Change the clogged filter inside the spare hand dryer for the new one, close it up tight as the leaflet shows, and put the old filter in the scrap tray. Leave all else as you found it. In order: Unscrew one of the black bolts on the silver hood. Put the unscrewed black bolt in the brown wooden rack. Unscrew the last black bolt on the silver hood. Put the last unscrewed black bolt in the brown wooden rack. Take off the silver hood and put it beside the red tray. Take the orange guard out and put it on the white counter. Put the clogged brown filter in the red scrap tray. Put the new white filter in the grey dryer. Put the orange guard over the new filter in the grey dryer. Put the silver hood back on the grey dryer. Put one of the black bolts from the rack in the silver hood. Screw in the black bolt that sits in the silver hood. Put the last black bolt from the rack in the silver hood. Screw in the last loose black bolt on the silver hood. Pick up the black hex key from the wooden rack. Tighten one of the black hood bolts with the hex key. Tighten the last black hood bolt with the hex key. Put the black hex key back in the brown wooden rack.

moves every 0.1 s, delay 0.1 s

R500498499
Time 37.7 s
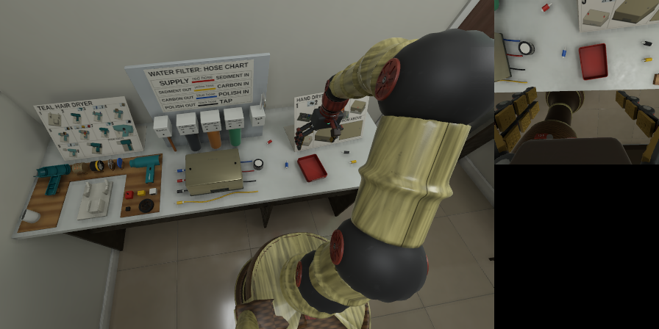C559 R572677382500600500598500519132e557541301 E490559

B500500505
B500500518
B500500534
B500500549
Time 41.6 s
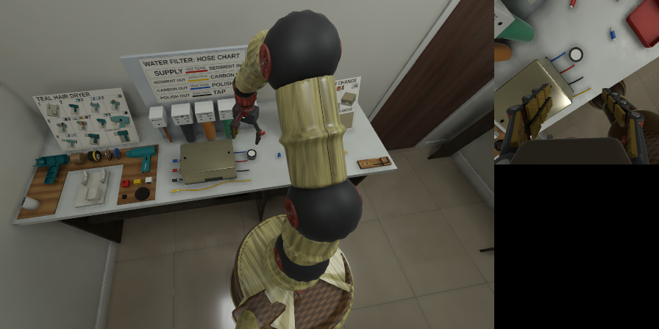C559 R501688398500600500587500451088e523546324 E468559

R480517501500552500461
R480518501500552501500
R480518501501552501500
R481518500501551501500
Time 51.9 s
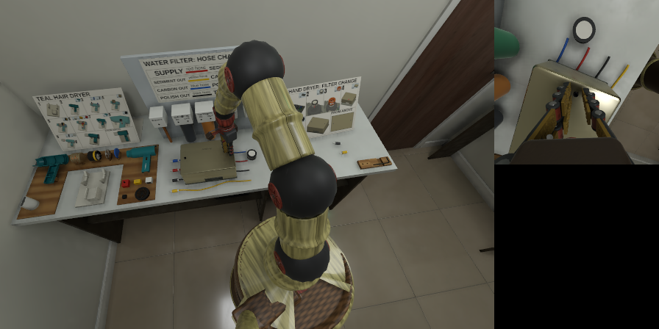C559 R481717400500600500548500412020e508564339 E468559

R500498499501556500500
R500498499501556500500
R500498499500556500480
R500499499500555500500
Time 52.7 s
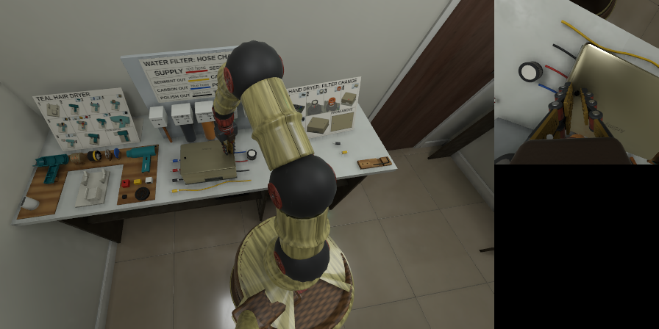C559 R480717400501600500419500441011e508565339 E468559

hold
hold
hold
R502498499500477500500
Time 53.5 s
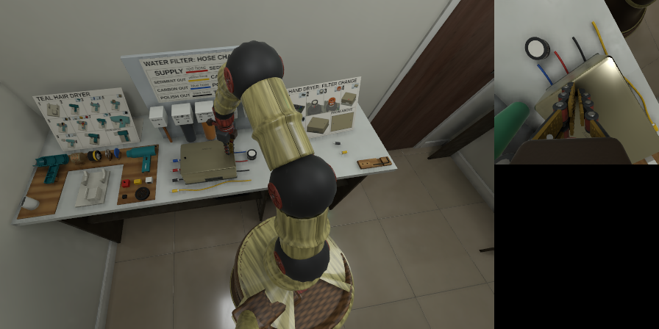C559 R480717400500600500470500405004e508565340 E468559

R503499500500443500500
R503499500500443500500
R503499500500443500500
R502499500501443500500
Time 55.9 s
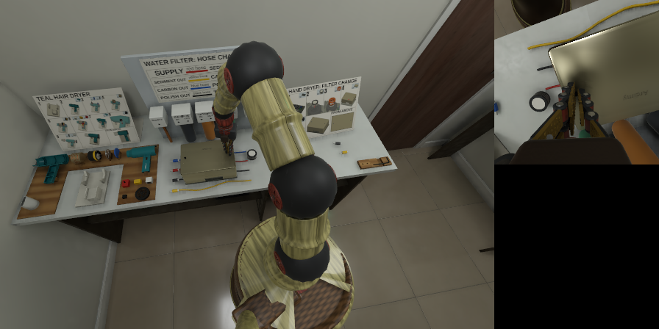C559 R480717400500600499400500510004e508565340 E468559

hold
hold
hold
R502499500
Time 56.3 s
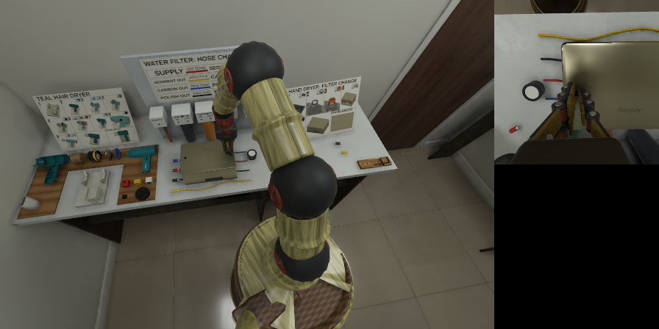C559 R480717400500600499402500480010e508565339 E468559

hold
R501499500500500500500
R501498499501504500500
R501498499501523500500
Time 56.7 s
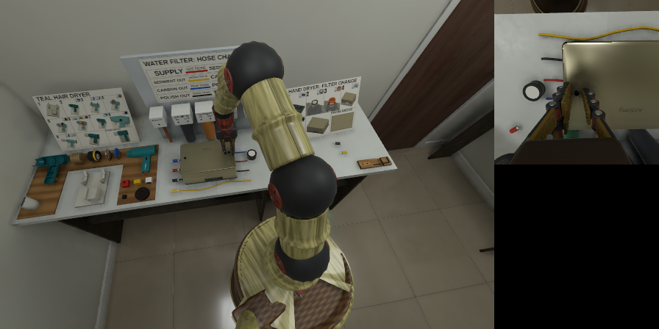C559 R480717400501600499402500481020e508565339 E468559

R501497499500544500500
R501497500500554500500
R501498501500556500500
R501499500500556500500
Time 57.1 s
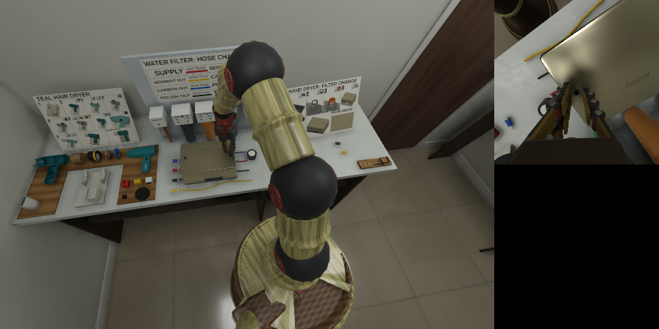C559 R480716401500600500410501544020e508564339 E468559

R501499500500556500500
R501498499500556500500
R502498499500556500500
R502498499500556500500
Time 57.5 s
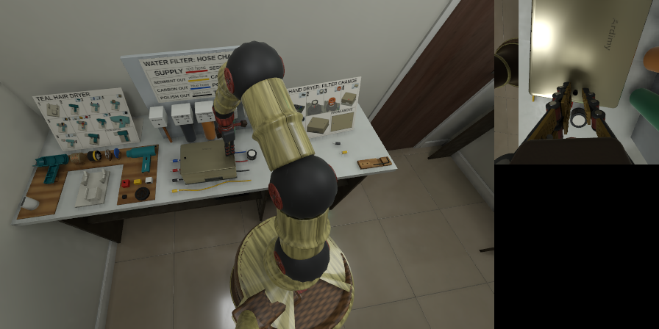C559 R480716401500600499462501593020e508565339 E468559

R501499499500555500500
R501499499500555500500
R501499499500556500500
R502498499500556500500
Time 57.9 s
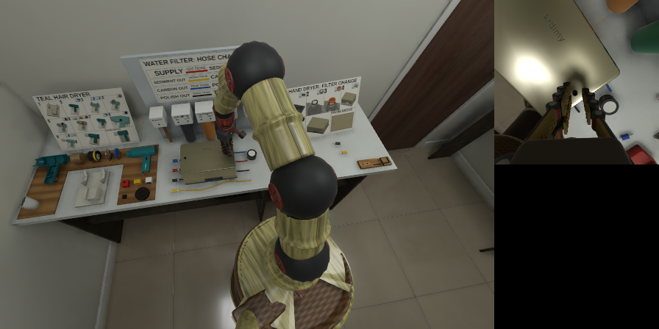C559 R481717401500600500552501585020e508565339 E468559

R502498498500556500500
R501499498500556500500
R500499498500556500500
R500498499500556500500
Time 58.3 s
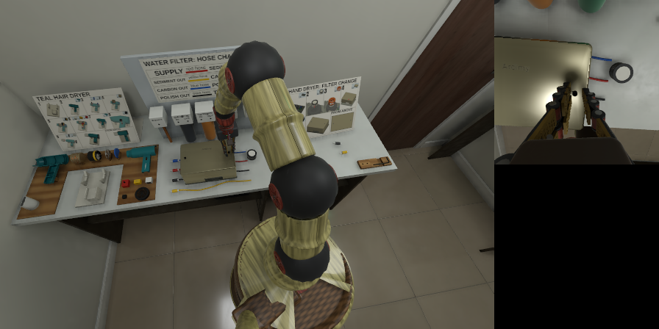C559 R481717400500600500598500518020e508565339 E468559

R501498499500556500500
R501498499500555500500
R501498498500555500500
R500498498500556500500
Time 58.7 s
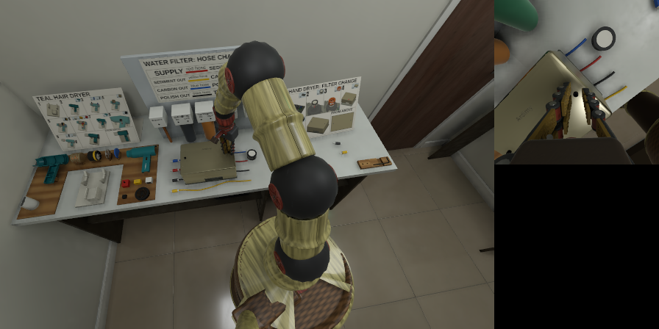C559 R481716400500600500580500439020e508565339 E468559

R500498498500556500500
R500498499500556500500
R500499499501556500500
R500499499501556500500
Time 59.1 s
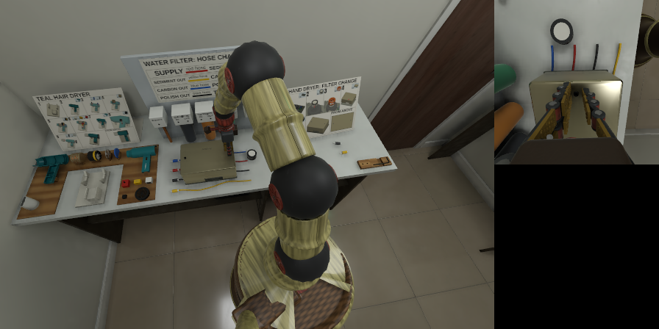C559 R480716400500600500508500400020e508564339 E468559

R500499499500556500480
R501499500500556500500
R501499500500552500500
R501499500500532500500
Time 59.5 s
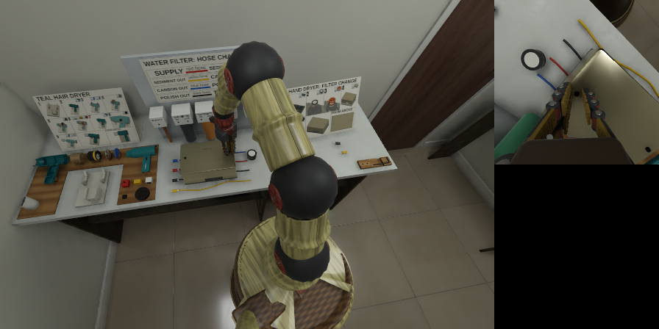C559 R480717400501600500439500421020e508565339 E468559

R501499499500511500500
hold
hold
R502498500
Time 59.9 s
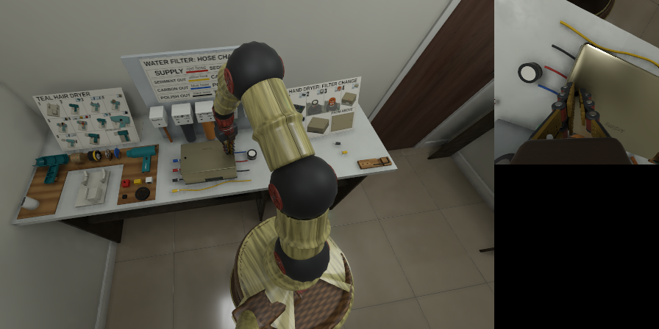C559 R480717400501600500419500441007e508565339 E468559

hold
hold
R502498500500477500500
R502498500500454500500
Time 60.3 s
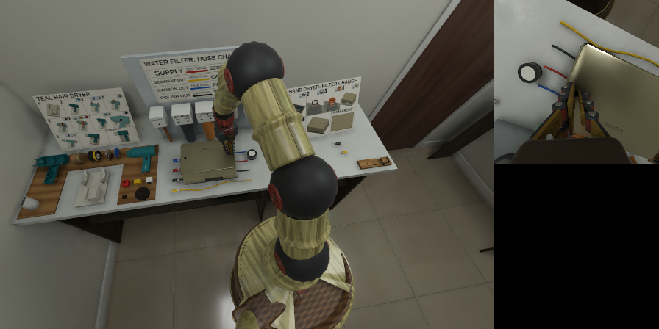C559 R480717400500600500419500441006e508565339 E468559

R502498500501444500500
R502498500501443500500
R502497500500443500500
R502497500500443500500
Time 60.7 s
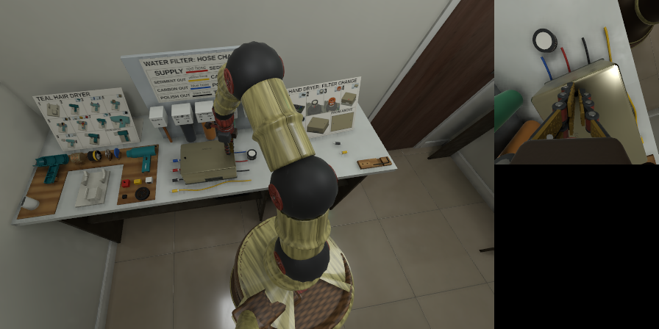C559 R480717400501600501491501400006e508565339 E468559

R502498500500444500500
R502498500500444500500
R502498500500443500500
R502498500500443500500
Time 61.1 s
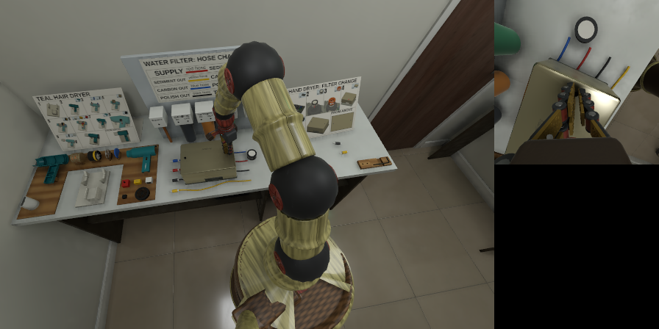C559 R481717400500600501568500427006e508565339 E468559

R502498500500444500500
R502498500500444500500
R502498500500444500500
R502498501500444500500
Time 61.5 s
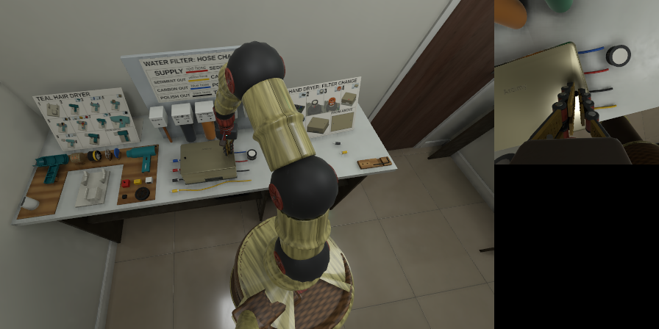C559 R481717400499600500600501491006e508565339 E468559

R502498501500444500500
R501498501501444500500
R501498501501445500500
R501498501501444500500
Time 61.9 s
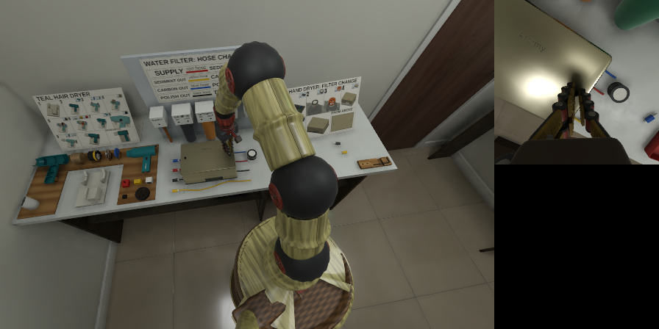C559 R481717400499600500566501575006e509565339 E468559

R501498501501444500500
R501498501501444500500
R501498500501444500500
R501498500501444500500
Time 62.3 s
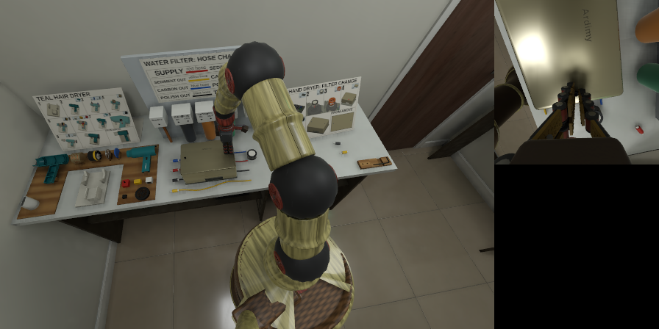C559 R481717401499600499488501599006e508565340 E468559

R501498500501444500500
R501498500501444500500
R501498500501444500500
R501498500501444500500
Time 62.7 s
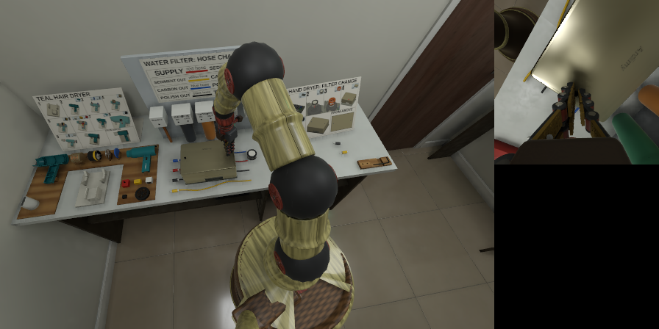C559 R480717401500600499418500558006e508565339 E468559

R502498499501444500500
R502498499500448500514
R502498500500468500500
R502498500501488500500
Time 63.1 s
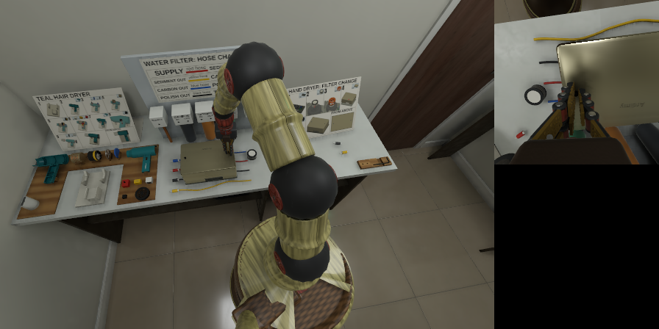C559 R480717400501600499401500485006e508565339 E468559

hold
hold
hold
hold
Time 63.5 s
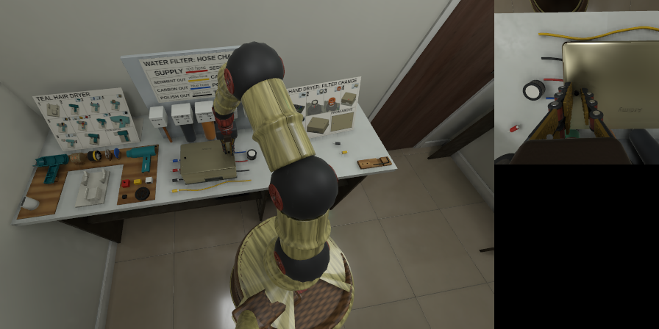C559 R480717400500600500402500480019e508565339 E468559

hold
R500499499500504500500
R501498499500523500500
R501498499500544500500
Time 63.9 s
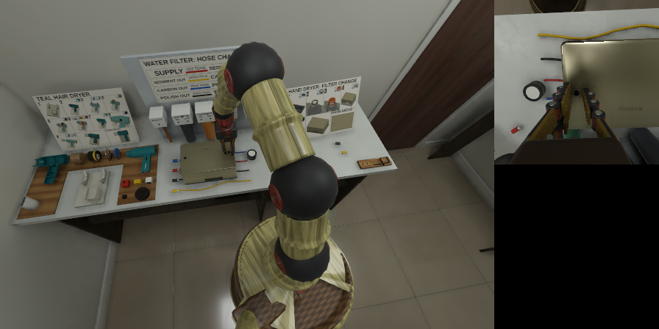C559 R480717400501600500401501487020e508565339 E468559

R501498500500554500500
R501498500500556500500
R501498500500556500500
R501498499500556500500
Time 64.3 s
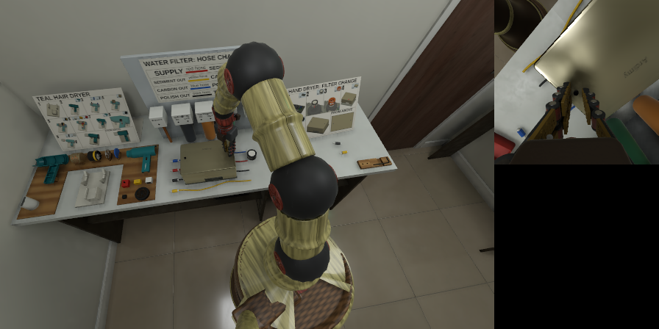C559 R480716401500600499421501561020e508565339 E468559

R502499499500556500500
R502499499500556500500
R502499499500556500500
R502498499500556500500
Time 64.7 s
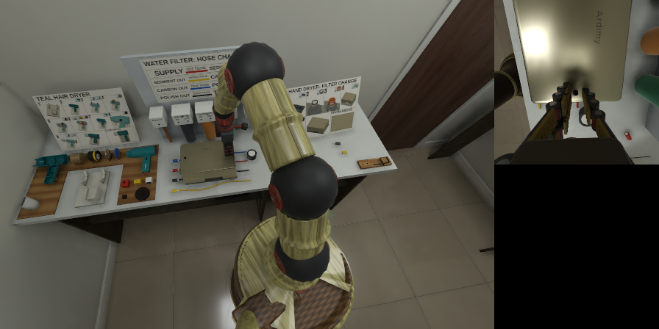C559 R481717401500600499482501598020e508565339 E468559

R501498499500556500500
R501498499500555500500
R501498499500555500500
R501498499500556500500
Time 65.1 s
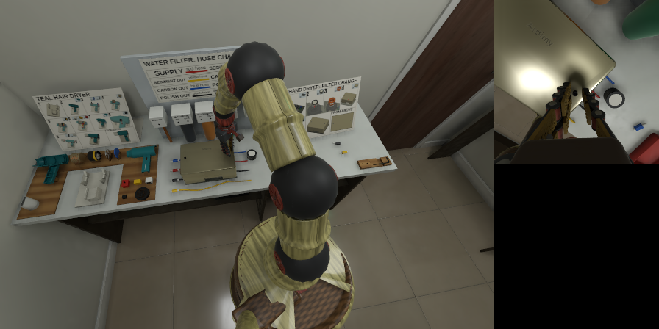C559 R481716400500600500569501573020e508565339 E468559

R501499498500556500500
R501499498500556500500
R501498498500556500500
R501498499500556500500
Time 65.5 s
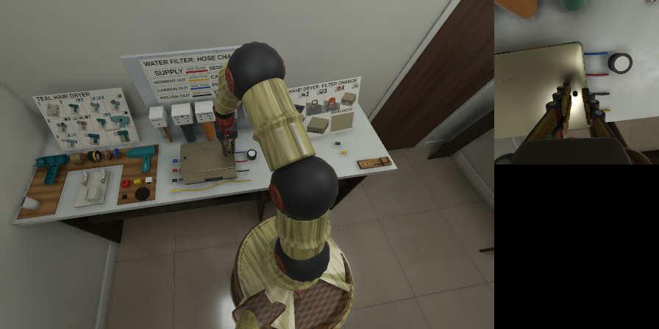C559 R481717400500600500600500508020e508565339 E468559

R501498498500556500500
R501499498500556500500
R500499499500555500500
R500498499500555500500
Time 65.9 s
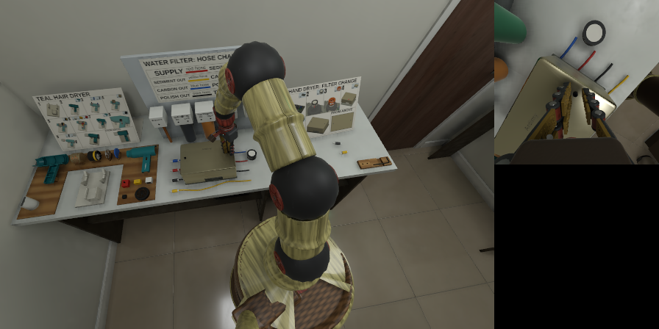C559 R481717400500600500565500424020e508565339 E468559

R500498499501556500500
R500498499501556500500
R500498499500556500500
R500498499500556500480
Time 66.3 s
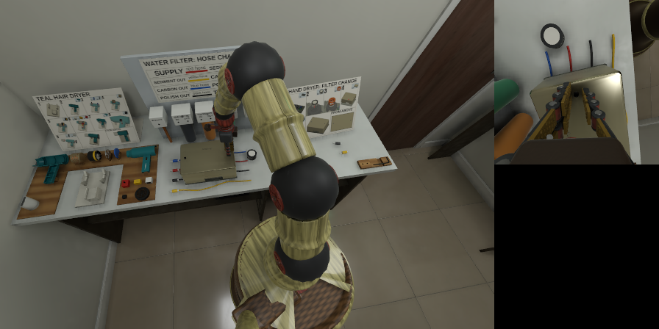C559 R480716400500600501487501401020e508564339 E468559

R500499499500556500500
R500500500500552500500
R500499500500532500500
R501499499500512500500
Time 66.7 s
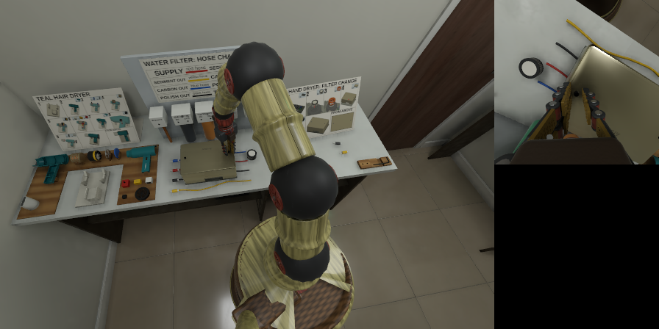C559 R480717400501600500426500433020e508565339 E468559

R501498499
hold
hold
hold
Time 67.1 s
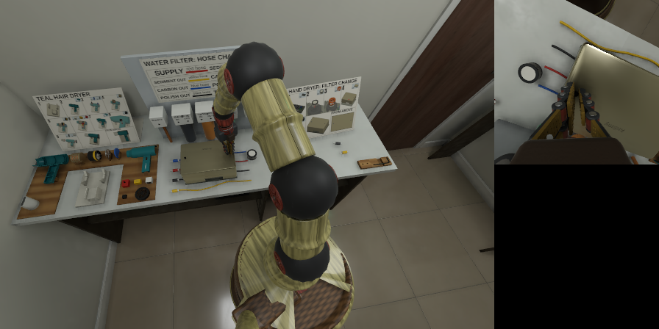C559 R480717400501600500419500442007e508565339 E468559

R502498499500476500500
R502498499500453500500
R502498499500444500500
R503498499500444500500
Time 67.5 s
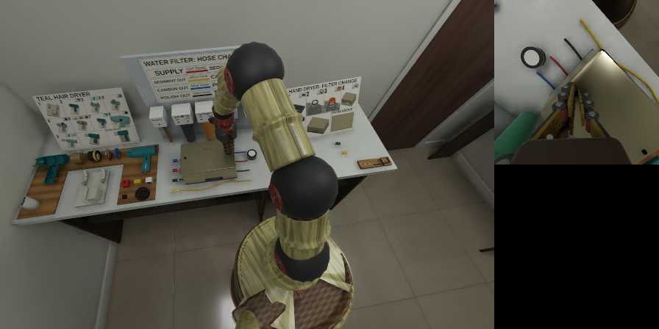C559 R480717400501600500451500413006e508565339 E468559

R503498500500444500500
R503498500500444500500
R503498500500443500500
R502498500500443500500
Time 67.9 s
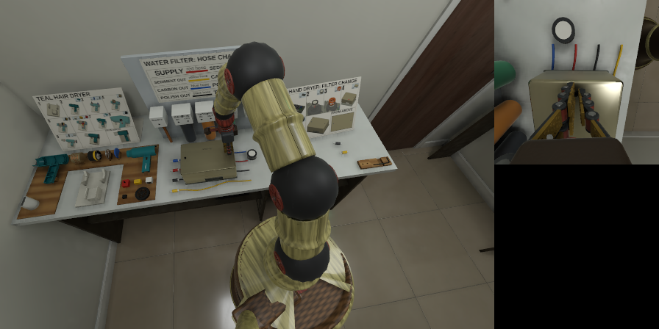C559 R481717400500600500532500405006e508565339 E468559

R502498500500444500500
R502498501500444500500
R502498501500444500500
R502498501500444500500
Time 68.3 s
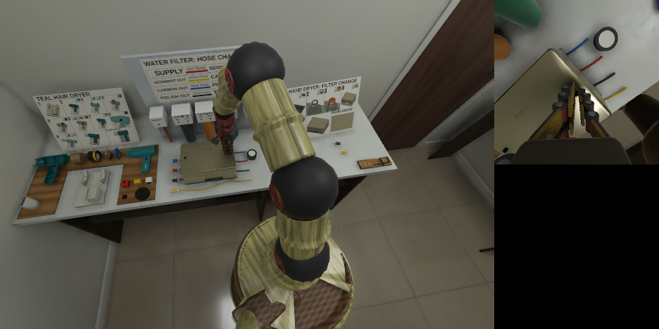C559 R481717400500600500592500461006e508565339 E468559

R502498501500444500500
R502498501500444500500
R502498501500444500500
R502498500501444500500
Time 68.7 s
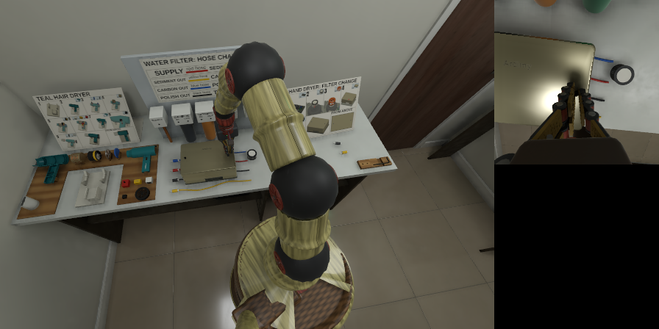C559 R481717400499600500591501542006e508565339 E468559

R502498500501444500500
R501498500500444500500
R501498500500444500500
R501498500500444500500
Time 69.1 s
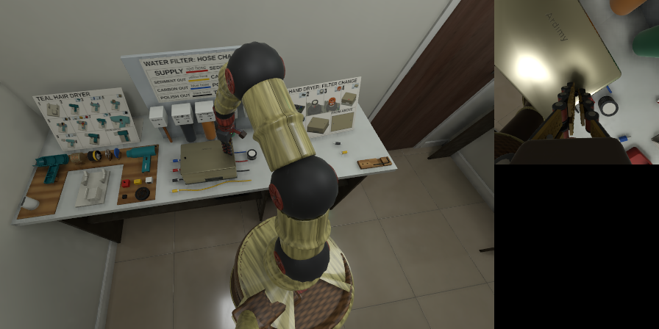C559 R481717400499600499530501595006e508565339 E468559

R501498499501444500500
R501498499501444500500
R501498499500444500500
R501498499500444500500
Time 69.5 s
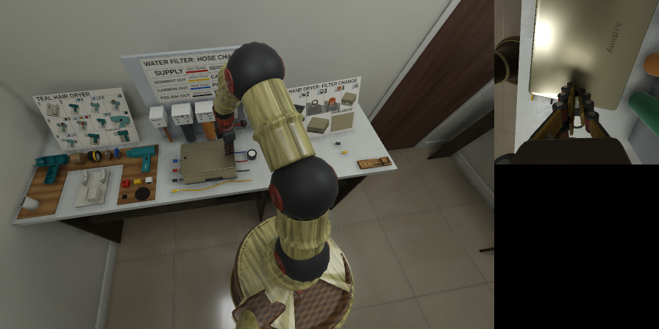C559 R480717400500600499449500586005e508565339 E468559

R501498499500444500500
R501498499500444500500
R502498499500444500500
R502498499500448500514
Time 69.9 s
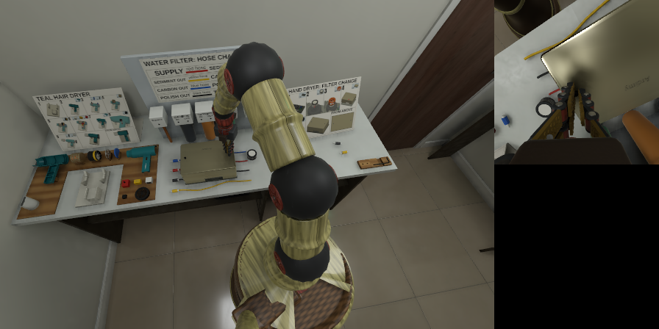C559 R480717400500600499402501520005e508565339 E468559

R502498499500468500500
R502498499500489500500
hold
Re498499506
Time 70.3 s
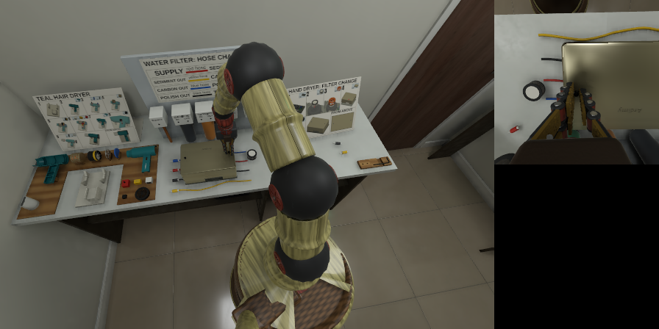C559 R480716400501600499402501480012e508565339 E468559

hold
R500499499500504500500
R500499500500523500500
R501498500500544500500
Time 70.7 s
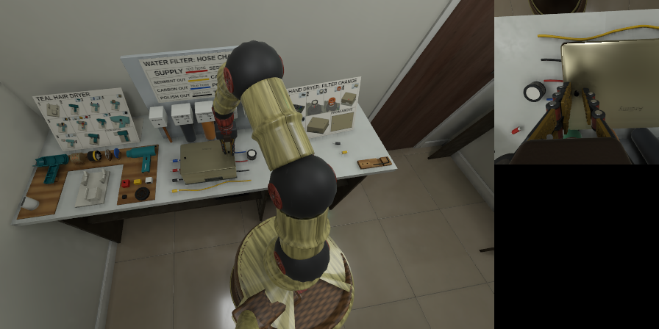C559 R480717400501600499401501487020e508564339 E468559

R501498500501554500500
R501498500501555500500
R502499499500556500500
R502498500500556500500
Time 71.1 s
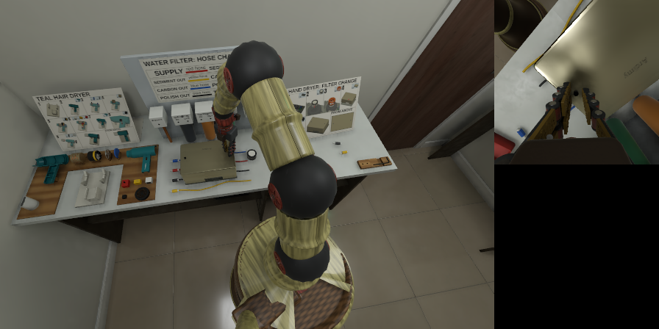C559 R480716401500600500421500561020e508564339 E468559

R502498500500556500500
R501498500500556500500
R501499499500556500500
R502499499500556500500
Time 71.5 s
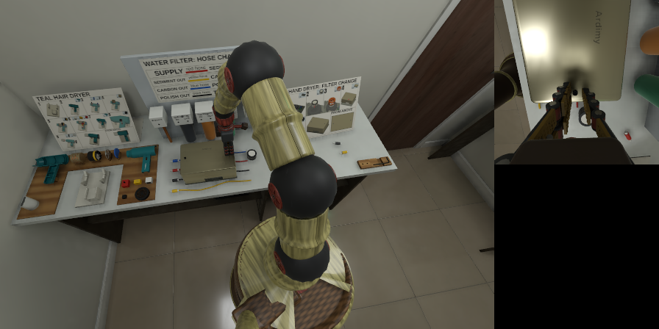C559 R481716401500600499493501600020e508564339 E468559

R502498498500555500500
R502498499500555500500
R501498498500556500500
R501499498500556500500
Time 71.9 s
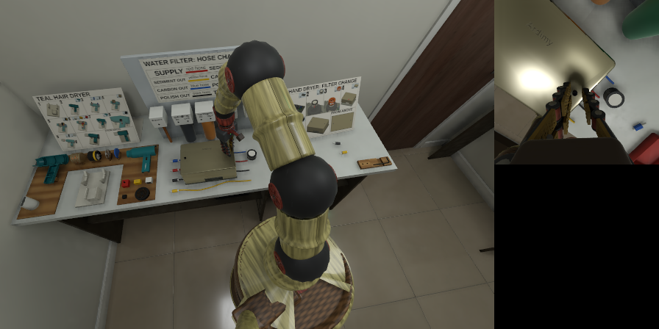C559 R481716400500600500569500573020e508564339 E468559

R501498498500556500500
R501498499500556500500
R501498499500556500500
R500499498500556500500
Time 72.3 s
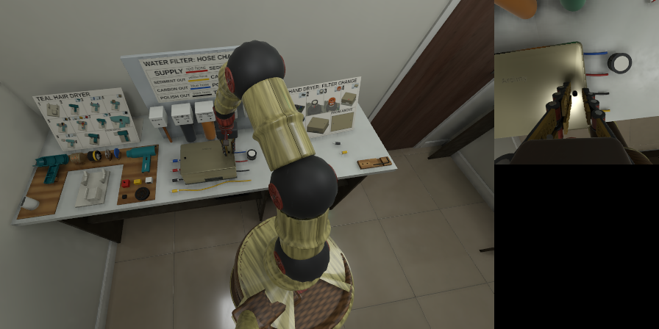C559 R481716400500600500600500497020e508564339 E468559

R500499498500556500500
R500498499500555500500
R501498499500555500500
R501498499501556500500
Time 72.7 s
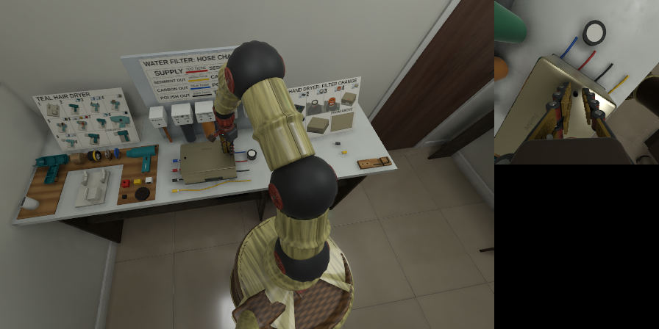C559 R481716400500600500565500424020e508564339 E468559

R500499499501556500500
R499499499500556500500
R499499499500556500500
R500498500500556500480
